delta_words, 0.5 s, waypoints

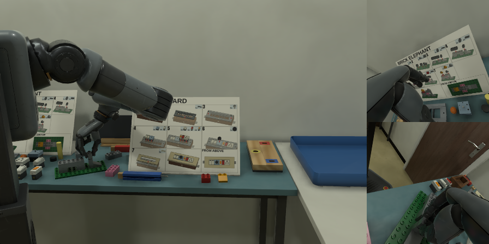R -378 460 1221, 0 100 -1, -93 0 -37, 9, tips 17 34 123, 25 59 125, 6 59 124, -13 42 57. L -655 243 1280, 0 100 0, 38 0 -92, 96, tips 17 13 122, 29 -106 123, 6 -107 125, -18 -107 121. Base. Camera 1286, -1 27 96, 100 3 0

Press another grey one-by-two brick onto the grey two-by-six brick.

R left 1 down 3 away 2 close 9t506537480i498478490m500481490r500499500 L right 0 B500500500
